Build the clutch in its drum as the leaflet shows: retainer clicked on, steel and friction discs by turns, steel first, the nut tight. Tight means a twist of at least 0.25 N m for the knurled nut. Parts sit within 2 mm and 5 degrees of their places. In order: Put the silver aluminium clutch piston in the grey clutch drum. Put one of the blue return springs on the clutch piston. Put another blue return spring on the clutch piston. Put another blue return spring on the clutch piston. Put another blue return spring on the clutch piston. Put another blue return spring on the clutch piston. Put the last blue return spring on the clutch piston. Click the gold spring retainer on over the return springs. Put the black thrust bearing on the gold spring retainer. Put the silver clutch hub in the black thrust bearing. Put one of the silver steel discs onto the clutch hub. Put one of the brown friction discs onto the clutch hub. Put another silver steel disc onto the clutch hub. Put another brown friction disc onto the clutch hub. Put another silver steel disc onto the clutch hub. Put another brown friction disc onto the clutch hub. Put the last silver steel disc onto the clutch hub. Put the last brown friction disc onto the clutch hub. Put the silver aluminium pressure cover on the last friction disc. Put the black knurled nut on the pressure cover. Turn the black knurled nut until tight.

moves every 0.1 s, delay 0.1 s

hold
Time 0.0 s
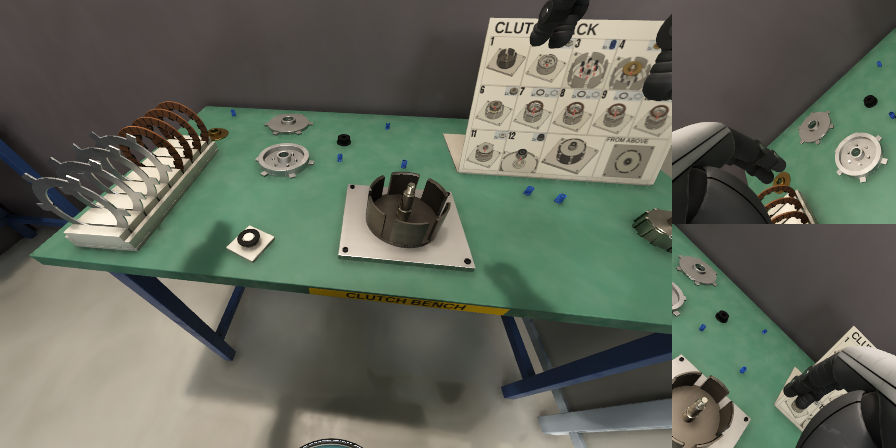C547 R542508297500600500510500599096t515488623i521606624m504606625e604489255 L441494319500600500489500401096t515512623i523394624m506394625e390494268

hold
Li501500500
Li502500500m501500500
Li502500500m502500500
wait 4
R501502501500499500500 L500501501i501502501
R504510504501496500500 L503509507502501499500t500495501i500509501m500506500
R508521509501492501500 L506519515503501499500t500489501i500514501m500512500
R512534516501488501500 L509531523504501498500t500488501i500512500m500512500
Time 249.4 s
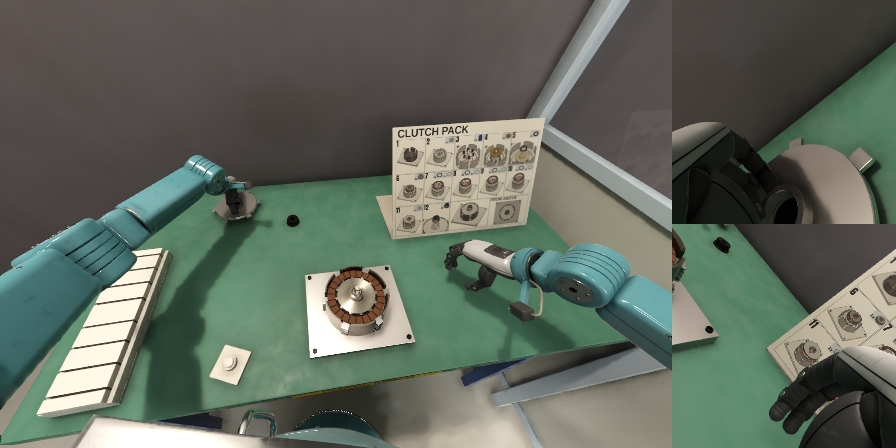C547 R571619320495599511458488590040t515519624i523574625m507574625e625575234 L422630391500600500526500403024t517480607i516427608m506457569e409570298

L538481465498514499500t500491498m500500497
L542485462498514499500
L542486461498514498500m500500497
L542486461498514498500
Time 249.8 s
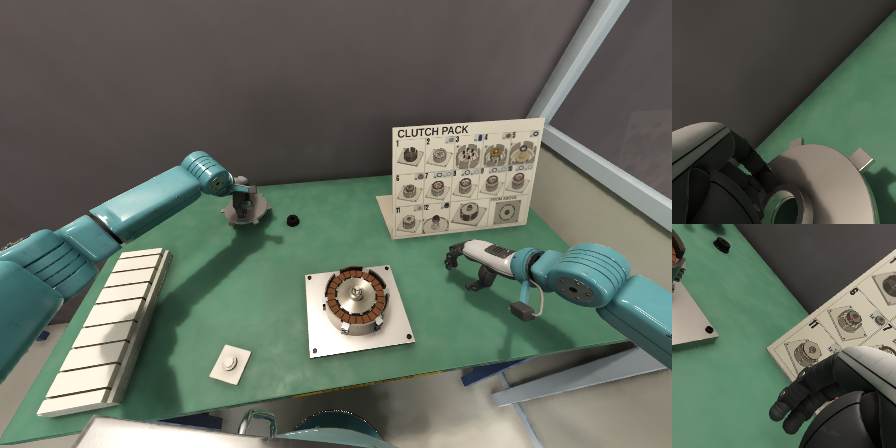C547 R571619320495599511458488590040t515519624i523574625m507574625e625575234 L436622378501600498507498400024t516480607i516427608m506457565e399570292

L542486461498514499500e493498495
L542485461499514499500m500499499e495497497
L542484462499515499500e498498499
L541484462499516499500e501500501
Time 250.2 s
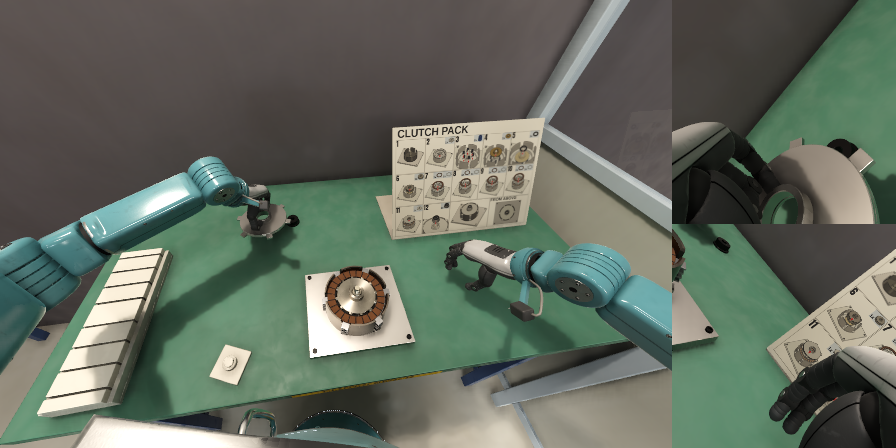C547 R571619320495599511458488590040t515519624i523574625m507574625e625575234 L454616361501600496487496401024t516480607i516427608m506456563e395570289

L542484462499517499500e503500503
L542485461500517499500e506501505
L543485461500517499500e510502507
L543487462501517499500e513504508
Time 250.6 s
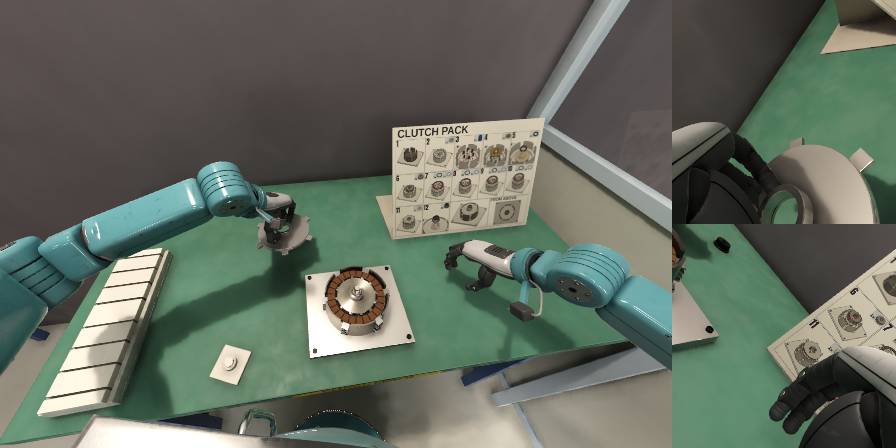C547 R571619320495599511458488590040t515519624i523574625m507574625e625575234 L471610345501600496464496407024t516480607i516427608m506456563e397570290

L543489462501517499500e517504510
L544493461501517500500e521505511
L544495462501517500500
L544499462501517500500
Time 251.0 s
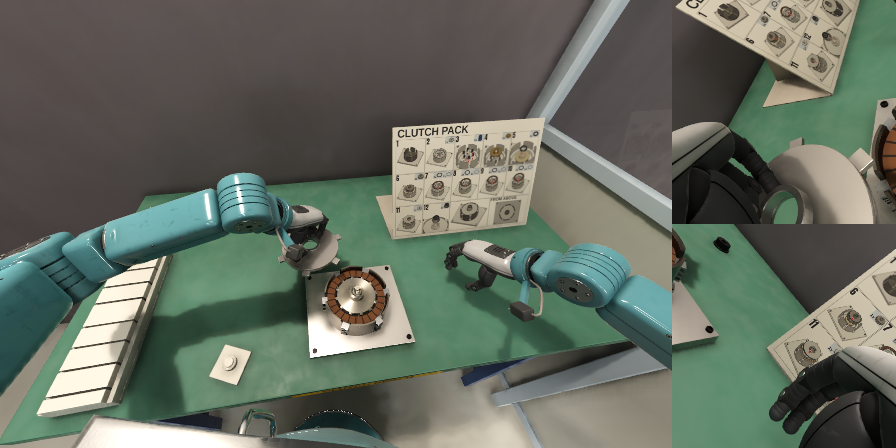C547 R571619320495599511458488590040t515519624i523574625m507574625e625575234 L488606329501600497442498418024t516480607i516427608m506456563e404572294

L543502462502516500500
L539504466502514500500
L530504474501511500500
L519504484500507500500
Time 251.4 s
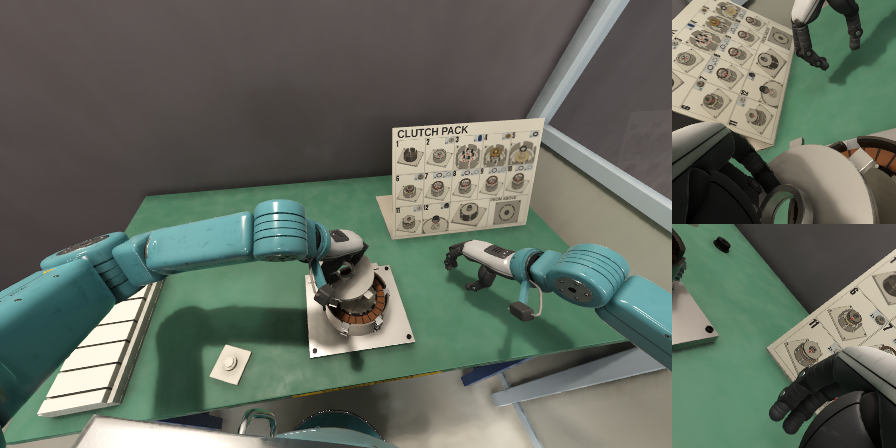C547 R571619320495599511458488590040t515519624i523574625m507574625e624576234 L506607314500600500425500434024t516480607i516427608m506456563e416576298

L508502493
L502500498500501499500
hold
hold
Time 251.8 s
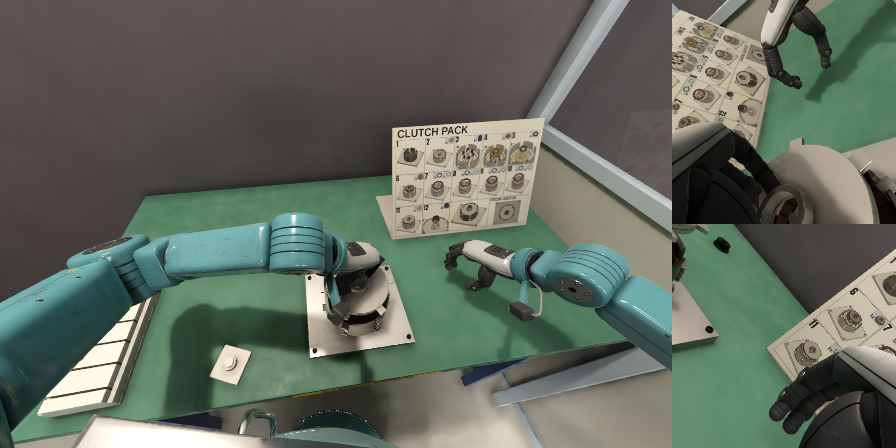C547 R571619320495599511458488590040t515519624i523574625m507574625e624576234 L511608309500600500421500439024t516480607i516427608m506456563e420578298

L500507500
L500514499
L500518499
L500516500
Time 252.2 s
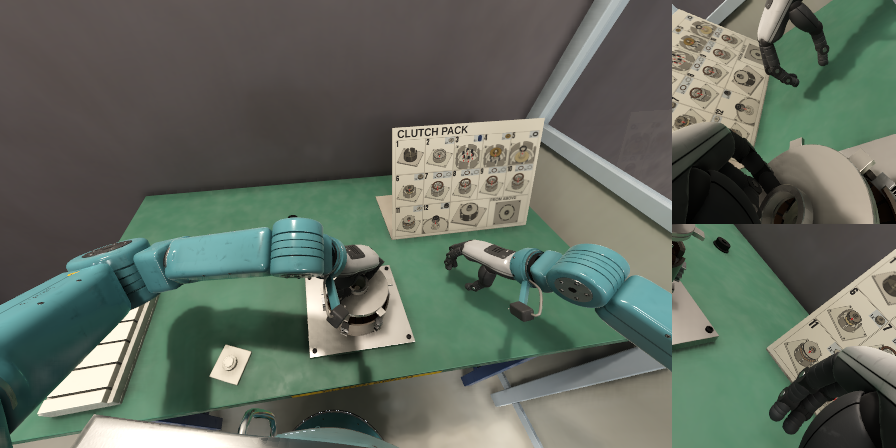C547 R571619320495599511458488590040t515519624i523574625m507574625e624575234 L511611309500600500421500439024t516480607i516427608m506456563e420579297

L500513500
L500510500e500502499
L500508500e500501500
L500506500501499500500e500501499
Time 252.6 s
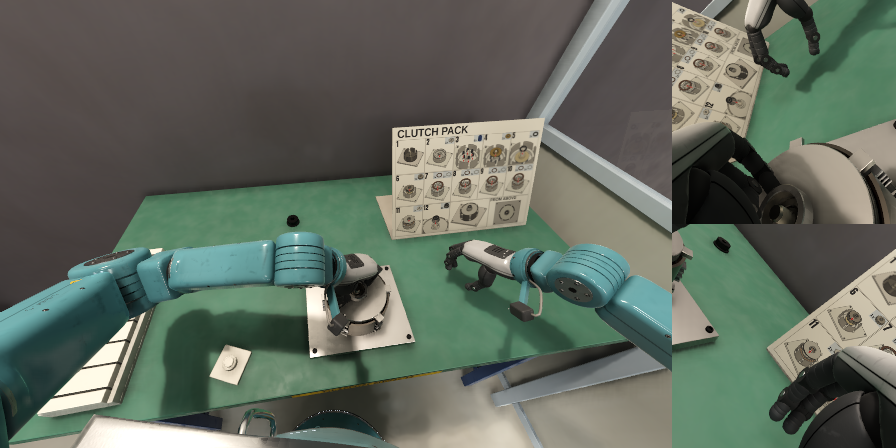C547 R571619320495599511458488590040t515519624i523574625m507574625e624575234 L511617309500600500421500439024t516480607i516427608m506456563e419581295

L500504500
hold
hold
hold
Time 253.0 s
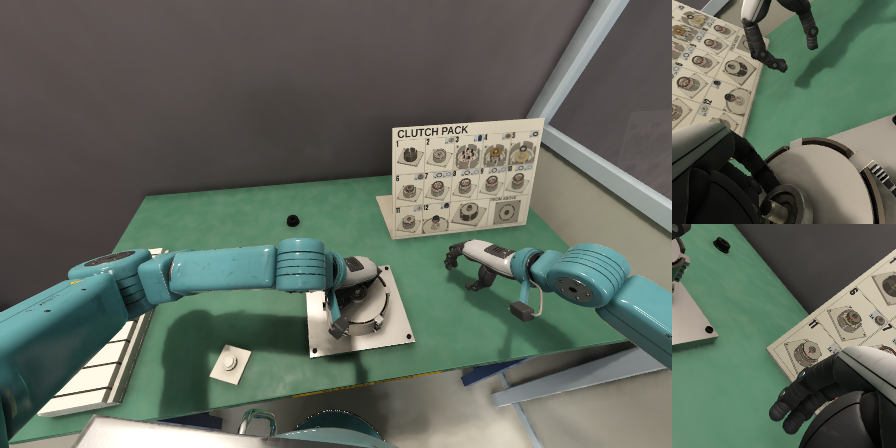C547 R571619320495599511458488590040t515519624i523574625m507574625e625575234 L511619309500600501422501438024t516480607i516427608m506456563e419582295

Lt500496499i500504499
Lt500500501i500501500
Lt500501500i500499500
Lt499502500i500498500
Lt499502500i500498500
Lt499503500i500497500
Lt499504502i499495502m500501504
Lt500504502m500500506
Lt501504502i499496501m500500506
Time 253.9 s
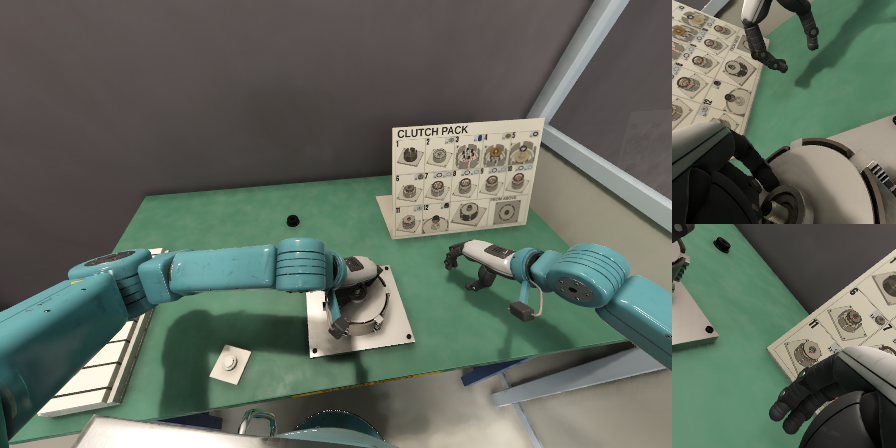C547 R571619320495599511458488590040t515519624i523574625m507574625e624575234 L511619309501600501422501438031t515485608i516422609m506456565e419582295

Li499497501m500500506
L500498500m500501505
L499492500m500500502
L500482500t501500500i500501500m500500503
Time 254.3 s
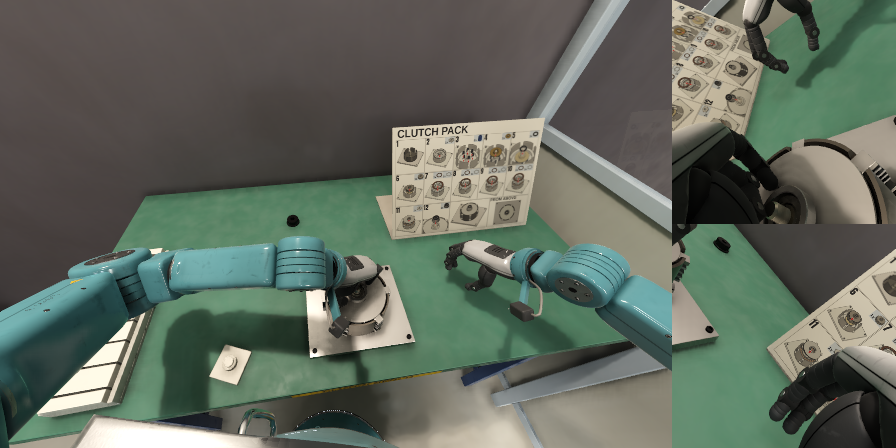C547 R571619320495599511458488590040t515519624i523574625m507574625e624575234 L511618309500600501422501438035t516487609i515418610m506457572e419581295

L500473500t500498499i500502499
L501472500
L501477500
L500485499
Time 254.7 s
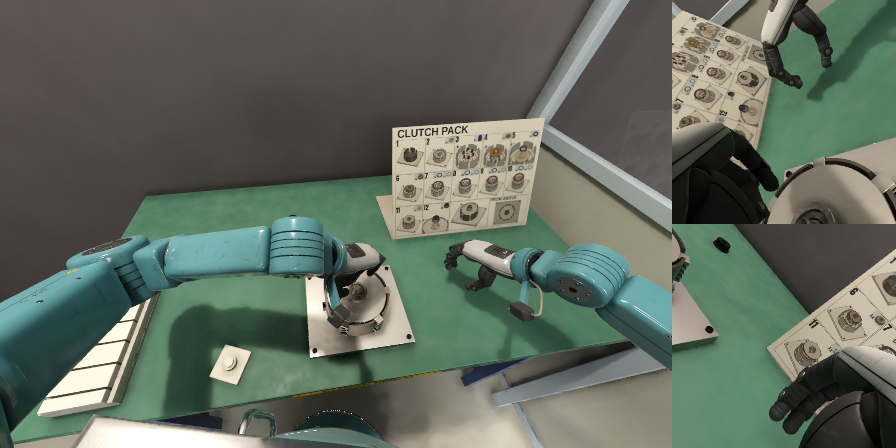C547 R571619320495599511458488590040t515519624i523574625m507574625e624575234 L511608309501600501422501438032t516486608i515420609m506457575e420578298

hold
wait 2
Lt500500501i500499502
Lt501504507i501494509m499499511
Lt503513514i502484515m499491532
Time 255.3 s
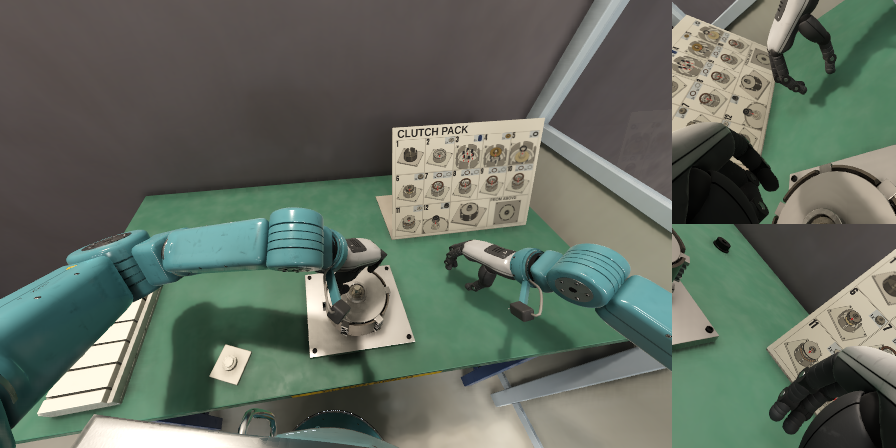C547 R571619320495599511458488590040t515519624i523574625m507574625e624575234 L511605309500600501422501438032t516486608i515420610m506457575e421576299

Lt500521513i506479512m499462546
Lt498521507i506486505m501441536
Lt500513501m501456517
Lt499506500i503497500m501473502
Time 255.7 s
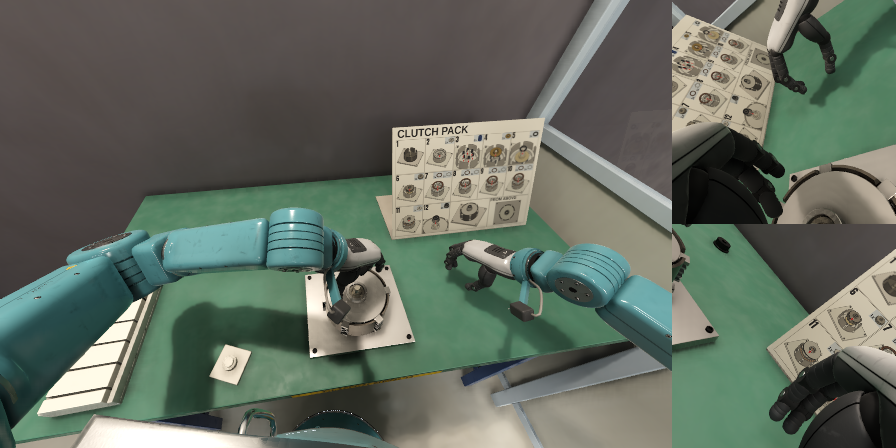C547 R571619320495599511458488590040t515519624i523574625m507574625e624575234 L511605309500600501422501438082t516506624i520397625m505422623e421576299

Lm501489499
hold
Lm500497500
hold
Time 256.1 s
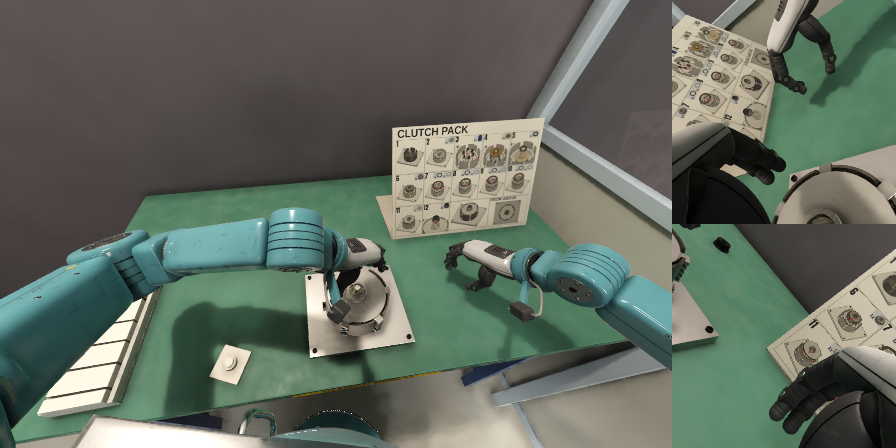C547 R571619320495599511458488590040t515519624i523574625m507574625e624575234 L511605309500600501422501438096t515512623i523394624m507394625e421576299

hold
L494502510t500492501i500506501m500503500
L486505521500501500500t500486502i500512501m500509500
L478509534t500484501i500514501m500512500
L473511541t500487500i500512500m500512500
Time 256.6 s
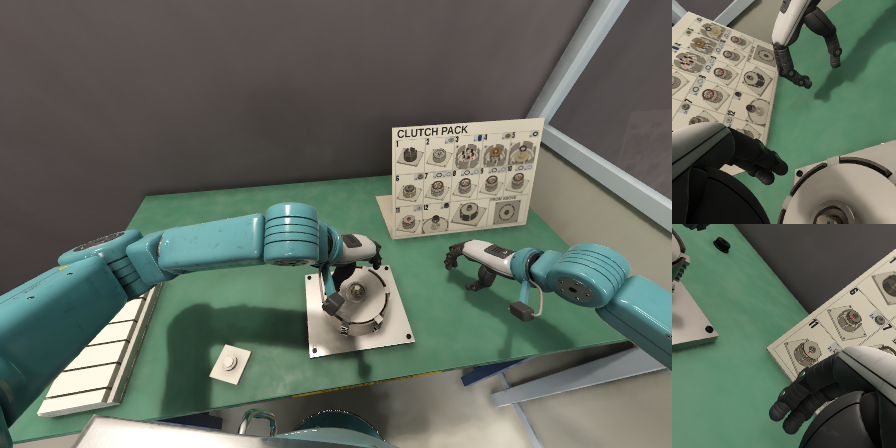C547 R571619320495599511458488590040t515519624i523574625m507574625e624575234 L508606313500600501421501438090t516505624i523401625m506397625e418575299

L470512545t500489500i500511500m500512500
L470513546500501500500t499488500i500511500m500512500
L470513547t500493500i501510500m500512500
L470513547t500496500i501505500m500510500
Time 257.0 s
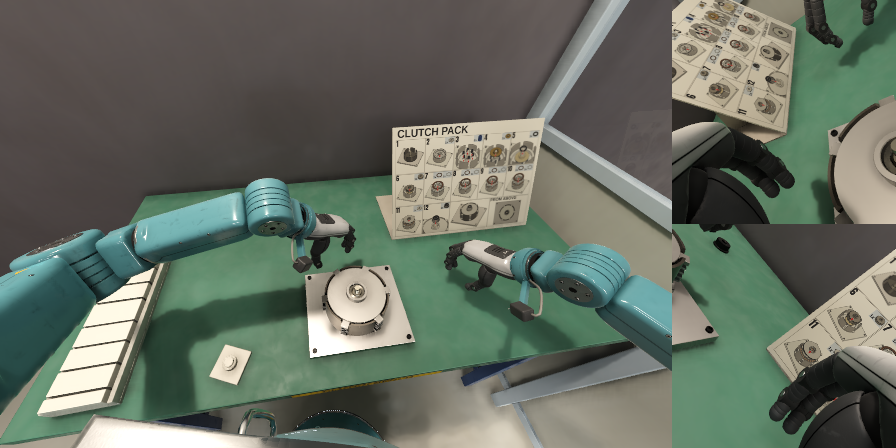C547 R571619320495599511458488590040t515519624i523574625m507574625e625575234 L497611331500600500421500439058t515488624i523417626m506413625e408573296

L469513546500500500500t500497500i500503500m500505500
L469513546500501500500t500499500i500502500m500501500
L469513546t500492499i499506499m500503499
L470513546t500499500i500501500m500502500
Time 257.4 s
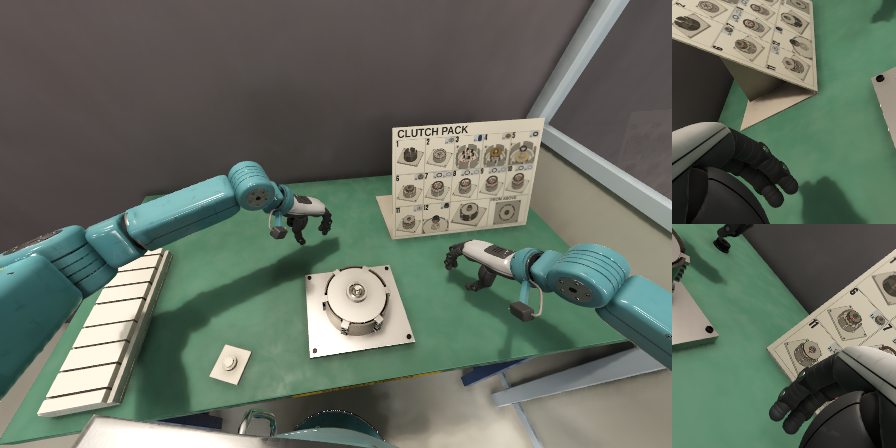C547 R571619320495599511458488590040t515519624i523574625m507574625e625575234 L484616351500600500420500440046t515484624i524423626m506422625e405570296

L470512545i500499500m500501500
L471512544501501501500
L476510536
L483507526
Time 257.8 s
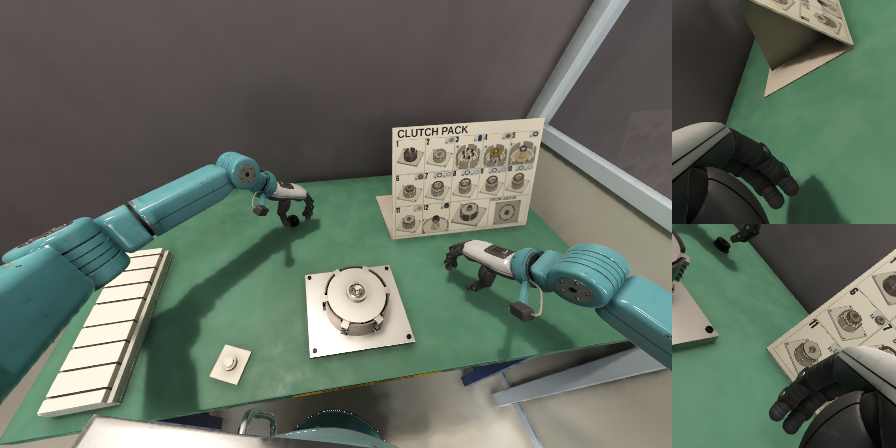C547 R571619320495599511458488590040t515519624i523574625m507574625e625575234 L472622370500600500419500441043t515482624i524424625m506424625e410569299

L491503514
hold
L500501500500500500500
hold
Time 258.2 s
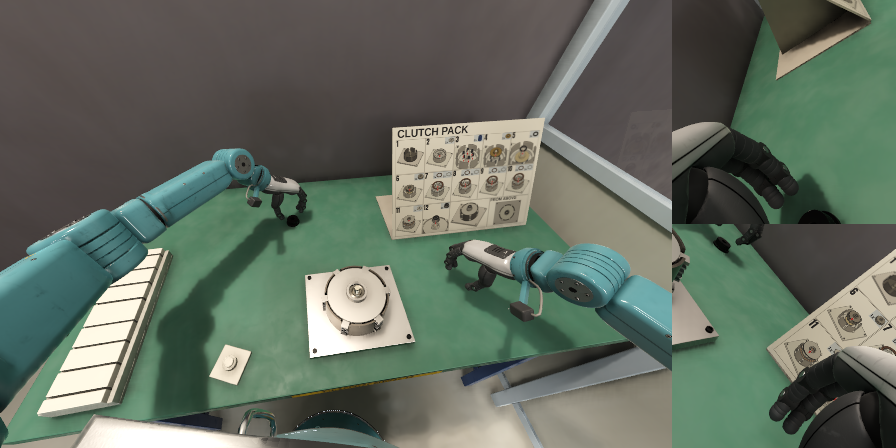C547 R571619320495599511458488590040t515519624i523574625m507574625e624575234 L467623377500600500419500441043t515482624i524424625m506424625e415568301

hold
L500508501
L500516502
L500519502
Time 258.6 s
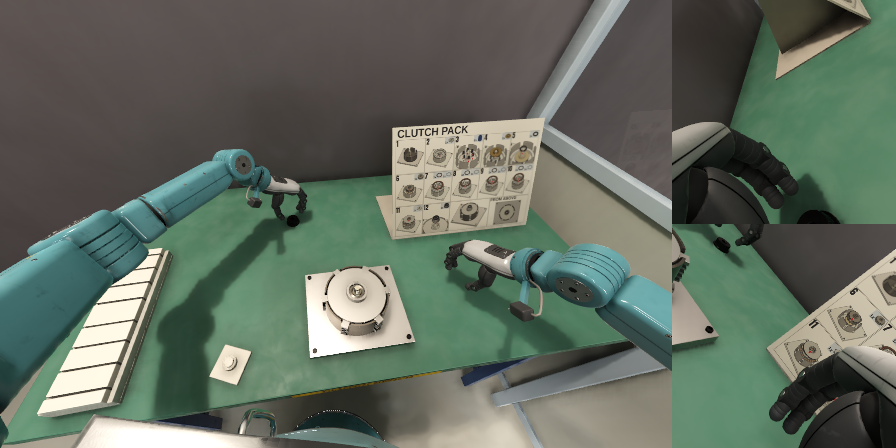C547 R571619320495599511458488590040t515519624i523574625m507574625e624575234 L467625377500600500419500441043t515482624i524424625m506424625e415569301

L500516501
L500510500e502501501
hold
hold
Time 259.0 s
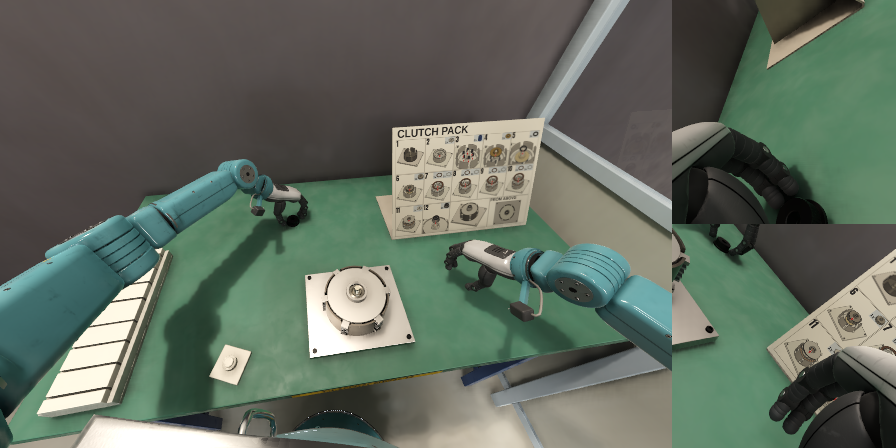C547 R571619320495599511458488590040t515519624i523574625m507574625e624575234 L467631377500600500419500441043t515482624i524424625m506424625e418571301

hold
L500500500
Lt500495500i500505500m500505500
hold
Lt500495500i500505500m500505500
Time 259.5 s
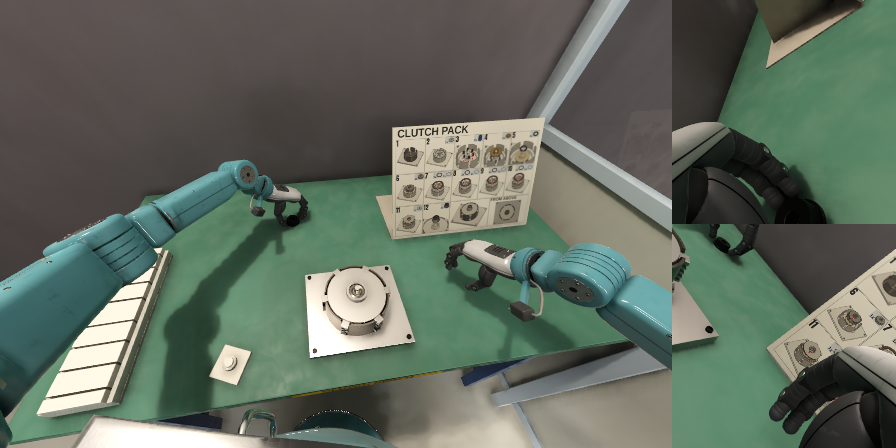C547 R571619320495599511458488590040t515519624i523574625m507574625e625575234 L467631377500600500419500441039t515480624i524427625m506426625e418571301

Lt500496500i500505500m500505500
Lt500496500i500505500m500505500
Lt500496500i500505500m500505500
Lt500498500i500501500m500501500
Lt501491498i499503499m500504498
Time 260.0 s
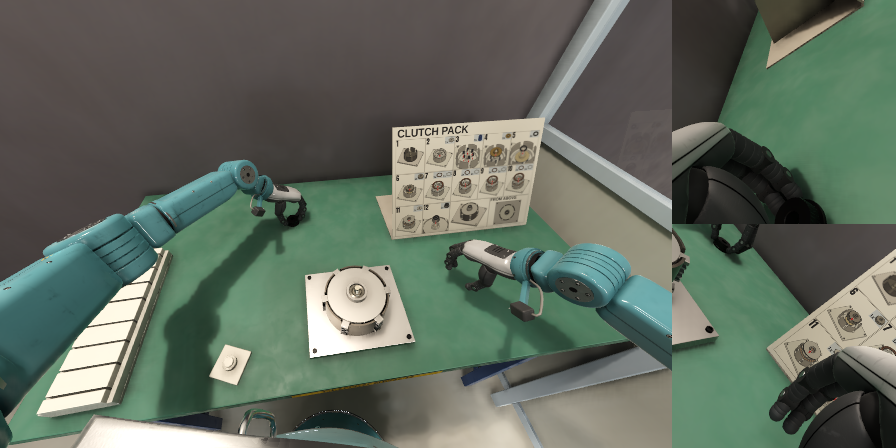C547 R571619320495599511458488590040t515519624i523574625m507574625e624575234 L467631377500600500419500441029t515477625i524432626m506432626e418571301

Lt501485496i499506498m500506497
Lt501484496i499507498m500507497
L500495500t501484496i499508498m500509497
L501487500499499500500m500510497
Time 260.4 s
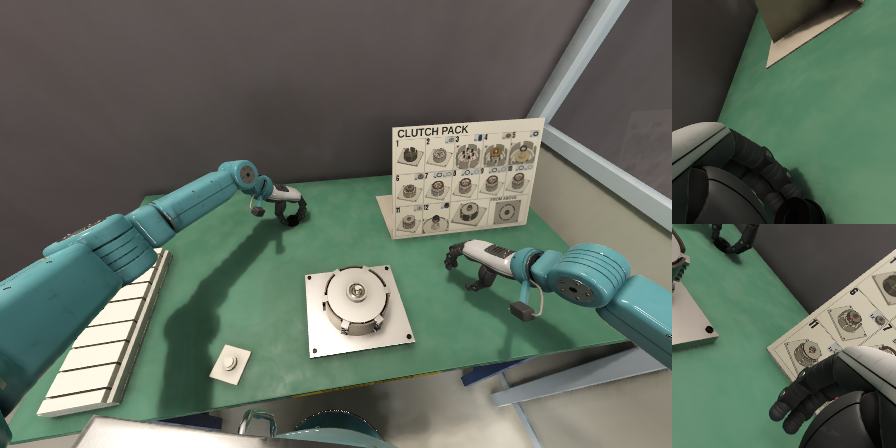C547 R571619320495599511458488590040t515519624i523574625m507574625e625575234 L467631377500600500419500441028t515475624i524433625m506431625e418571301

L505477495497497500500
L513469485493494501500
L521468474491491501500
L527470467492490501500
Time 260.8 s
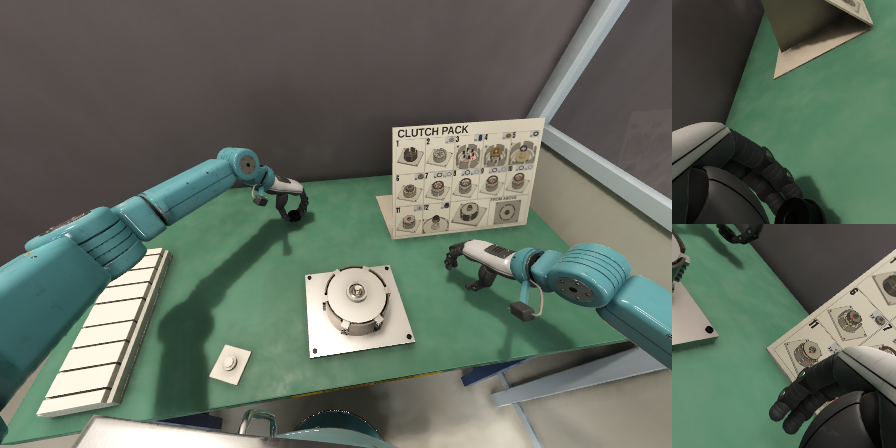C547 R571619320495599511458488590040t515519624i523574625m507574625e625575234 L471621373499600493423495437027t515475624i524433625m507432626e415567302

L529475461494491501500
L530477458495491501500
L531480457496490502500
L531483456498489502500e501496502
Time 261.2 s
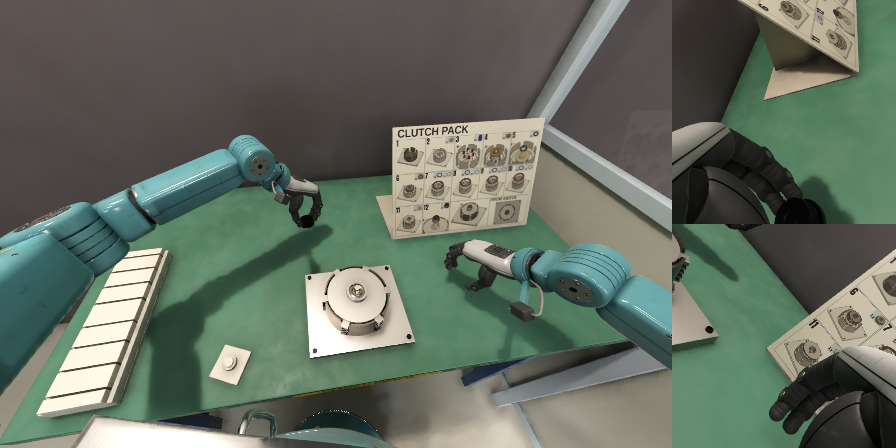C547 R571619320495599511458488590040t515519624i523574625m507574625e625575234 L483611356499599486432489427027t515475624i524433625m507432626e410565301

L531486454500488501500e504499502
L530487452501488501500e509501503
L529489451502487501500
L529491451504485501500
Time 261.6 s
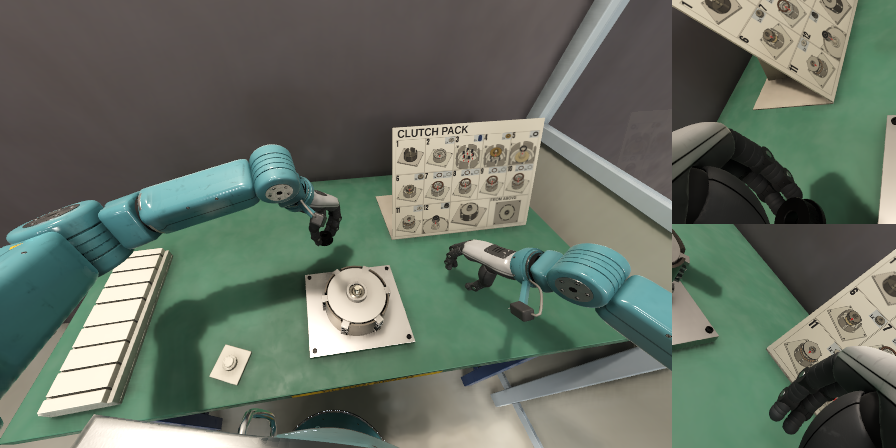C547 R571619320495599511458488590040t515519624i523574625m507574625e625575234 L495605337499599486446488417027t515475624i524433625m507432626e412564302

L529495450505485501500
L528498450507485501500
L524502456507486501500
L519504466506489500500
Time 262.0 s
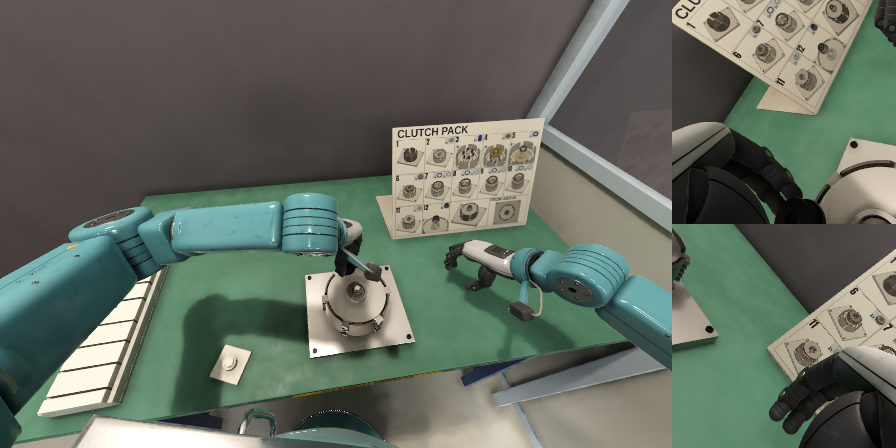C547 R571619320495599511458488590040t515519624i523574625m507574625e624575234 L507604316500600496465496406027t515475624i524433625m507432626e424569304

L512505479504494500500e524507500
L505503490e511501501
hold
L500500500499500500500
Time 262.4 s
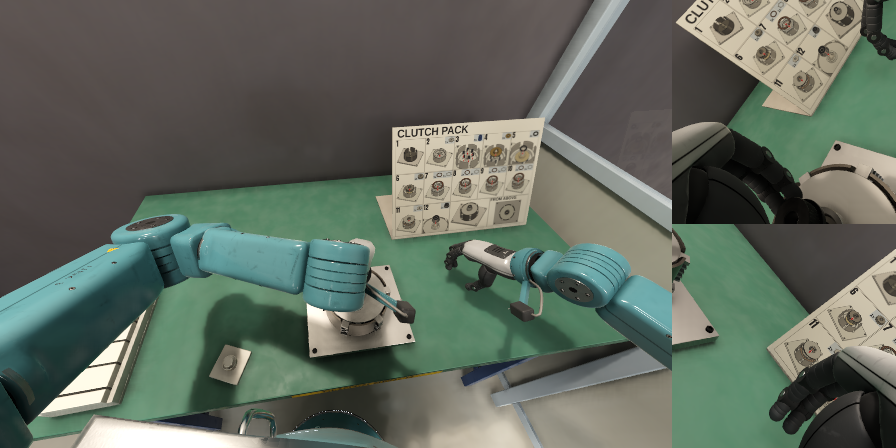C547 R571619320495599511458488590040t515519624i523574625m507574625e624575234 L511605309500600501473501404027t515475624i524433625m507432626e435572304

Lt503484496m499510496
hold
L501504500
L501508500
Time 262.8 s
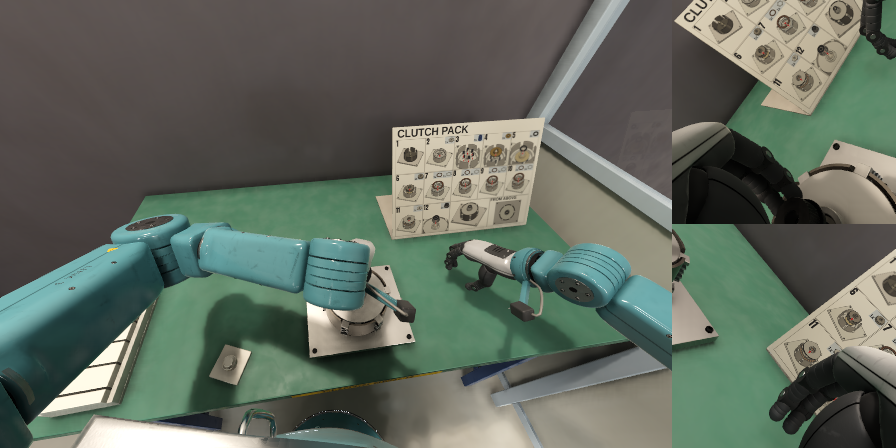C547 R571619320495599511458488590040t515519624i523574625m507574625e625575234 L511605309500600500473500404027t516475624i524433625m506432626e435572304

L501508500
L500507500
L500506500
L501506500
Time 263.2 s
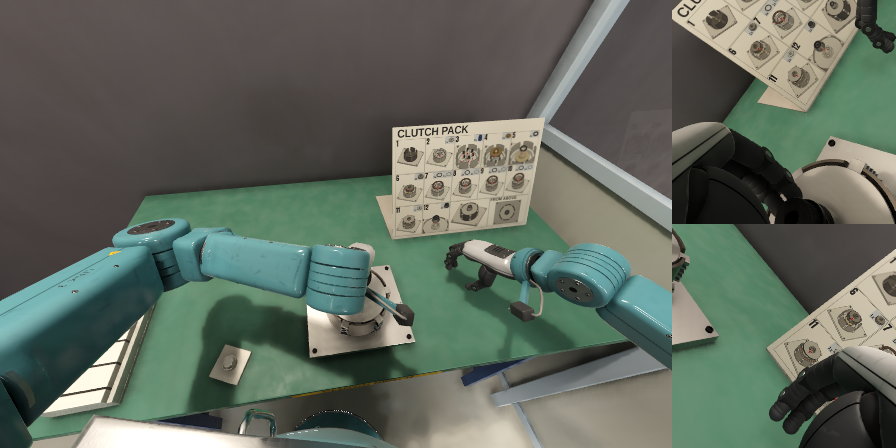C547 R571619320495599511458488590040t515519624i523574625m507574625e625575234 L511608309500600500473500404027t516475624i524433625m506432626e434573303

L501504500
hold
hold
L501501499499522500500
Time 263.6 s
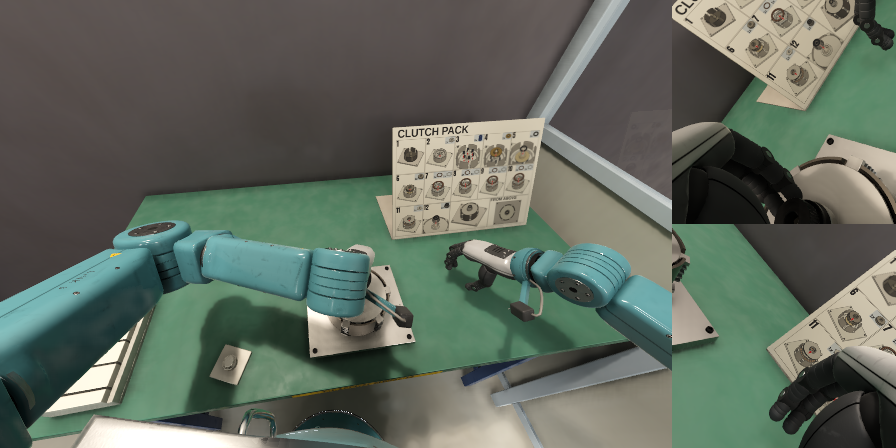C547 R571619320495599511458488590040t515519624i523574625m507574625e625575234 L511610309500600500473500404027t516475624i524433625m506432625e434574303

L501501499499544500500e460481503
L500501499499554500500
L500501498499555500500
L500501498499555500500t501484496
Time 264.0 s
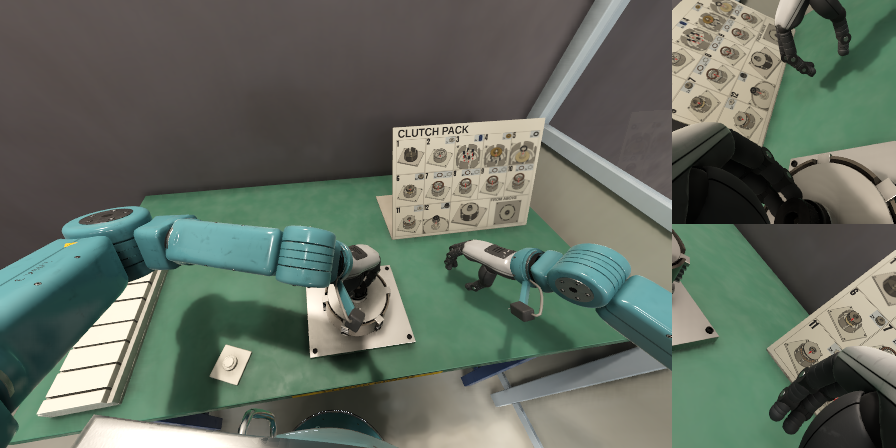C547 R571619320495599511458488590040t515519624i523574625m507574625e625575234 L511610309499600500424499435027t516475624i523433625m505432625e422568304

L500501498499553499500e486470505
L499501499499550499500
L499501499499547500500
L500501499500547500500
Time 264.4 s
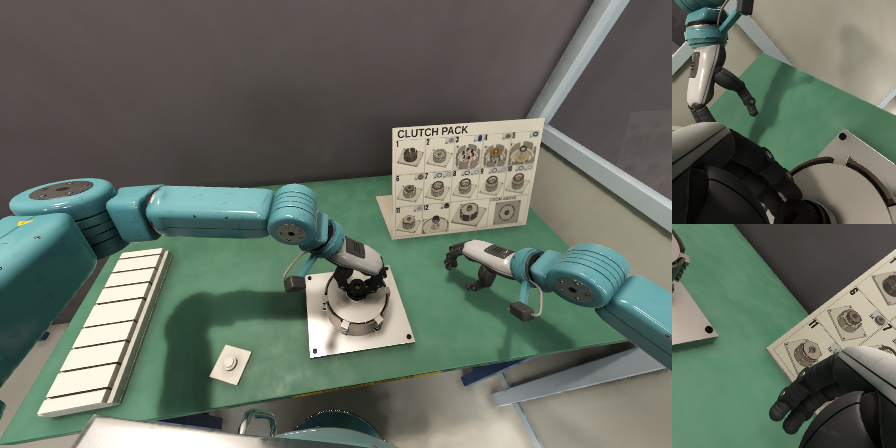C547 R571619320495599511458488590040t515519624i523574625m507574625e624575234 L511610309500600500400500503027t515475624i523433625m505432625e415557306

L500501499500550500500
L499501499500553500500
L499500499500555501500
L499500499500555501500
